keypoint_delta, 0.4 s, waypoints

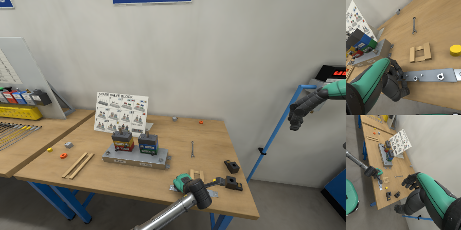R 301 156 190, 0 100 -1, -60 1 80, 62, tips 15 8 124, 21 85 125, 4 85 125, -13 85 122, -28 88 109. L 64 595 297, 0 100 -1, 34 -1 -94, 8, tips 18 -31 106, 18 -64 107, 6 -44 74, -10 -40 66, -22 -39 59. Base. Camera 601, 0 52 85, 100 -1 0

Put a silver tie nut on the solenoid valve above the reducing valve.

R500500500503500497497500504t500500500i500500500m500500500r500500500 L500499500499501505502501496t500497500i500504501m500500500r500500500l500500501 B500500500
